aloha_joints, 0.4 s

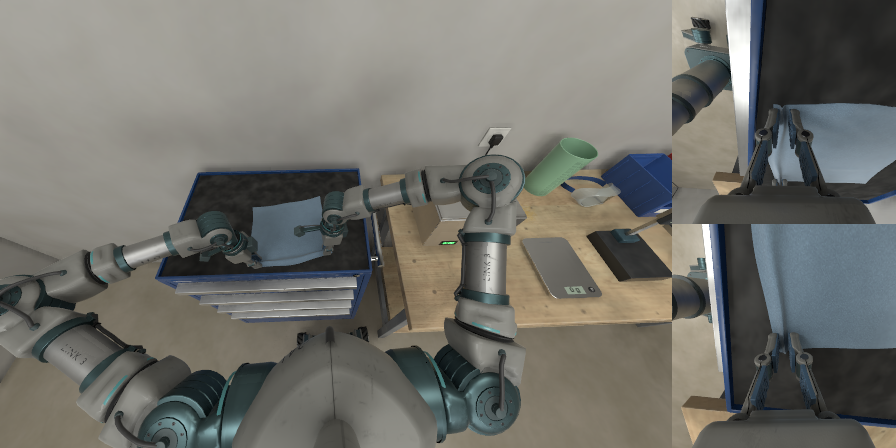R joints 122 18 -122 111 -65 53 -19, 406 -3 -22, -2 15 -99, 99 11 0, 12. L joints 114 62 -114 128 -82 72 -20, 380 223 -22, 2 -15 -99, 99 12 0, 12. Torso joints 359. Base. Camera 78 -4 649, 53 -5 -85, -9 -100 0
[1.998, 1.075, -1.993, 2.232, -1.423, 1.253, -0.352, 0.12, 2.122, 0.307, -2.129, 1.929, -1.138, 0.925, -0.332, 0.12, 0.359, 0.000, 0.000, 0.000]

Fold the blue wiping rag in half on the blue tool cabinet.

[1.989, 1.071, -1.993, 2.215, -1.431, 1.244, -0.364, 0.01, 2.112, 0.302, -2.131, 1.909, -1.139, 0.929, -0.343, 0.01, 0.359, 0.000, 0.000, 0.000]
